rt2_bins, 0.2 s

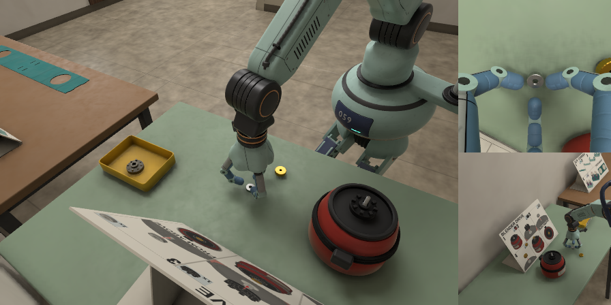R 551 84 17, 0 0 -100, -70 71 0, 29, tips 0 -23 132, 20 11 132, -20 11 132. Camera 804 402 537, -37 -60 -71, -83 56 -4

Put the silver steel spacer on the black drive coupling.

0 127 128 125 128 128 128 202 128 128 128 128 128 128 128 128 128
